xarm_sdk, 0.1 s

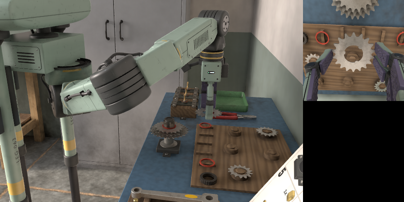R 617 114 133, 1 0 -100, -19 98 0, 75. Base. Camera 733 -738 459, -31 89 -34, 95 32 0
arm.set_servo_cartesian([616.9, 113.6, 132.6, 179.9, 0.6, -169.3])
arm.set_gripper_position(529)
base.move(0.0, 0.0, 0.0)

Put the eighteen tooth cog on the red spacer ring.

arm.set_servo_cartesian([582.8, 108.2, 136.6, 180.0, 0.1, -166.8])
arm.set_gripper_position(451)
base.move(-0.1, -0.1, 0.0)
